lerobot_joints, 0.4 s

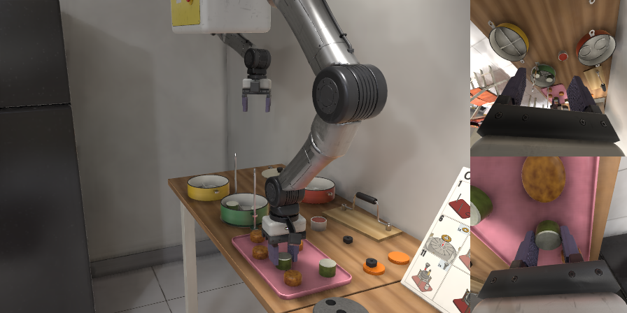R joints 6 50 -96 96 2 -45 7, 53 -293 32, 0 0 -100, -100 7 0, 39. L joints 60 65 -113 136 48 -62 -44, 235 255 302, -8 -12 -99, 82 -57 0, 70. Torso joints 621. Base. Camera -415 -1140 562, 36 89 -27, 93 -38 -1
{"right_j1.pos": 5.7, "right_j2.pos": 50.2, "right_j3.pos": -96.0, "right_j4.pos": 95.7, "right_j5.pos": 1.8, "right_j6.pos": -45.4, "right_j7.pos": 6.7, "right_grip.pos": 42, "left_j1.pos": 59.9, "left_j2.pos": 65.4, "left_j3.pos": -112.7, "left_j4.pos": 135.8, "left_j5.pos": 48.0, "left_j6.pos": -61.9, "left_j7.pos": -44.4, "left_grip.pos": 74, "t1.pos": 621.4, "forward.pos": 0.0, "left.pos": 0.0, "turn_left.pos": 0.0}

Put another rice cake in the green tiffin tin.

{"right_j1.pos": 5.6, "right_j2.pos": 52.1, "right_j3.pos": -95.6, "right_j4.pos": 99.8, "right_j5.pos": 1.8, "right_j6.pos": -47.5, "right_j7.pos": 7.0, "right_grip.pos": 38, "left_j1.pos": 59.8, "left_j2.pos": 65.3, "left_j3.pos": -112.7, "left_j4.pos": 135.8, "left_j5.pos": 48.0, "left_j6.pos": -62.0, "left_j7.pos": -44.4, "left_grip.pos": 74, "t1.pos": 621.5, "forward.pos": 0.0, "left.pos": 0.0, "turn_left.pos": 0.0}
